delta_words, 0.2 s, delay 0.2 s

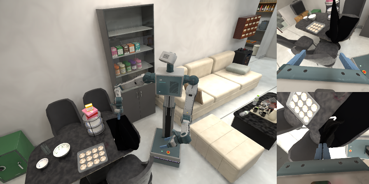R -289 1044 1099, -11 96 -26, 28 28 92, 3. L 140 1063 775, -79 56 23, 45 29 85, 110. Camera 2162, -4 55 83, 100 8 0

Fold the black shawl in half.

R right 33 up 66 near 25 tipnear 7 ccw 15 tipleft 6 close 1 L right 0 tipaway 0
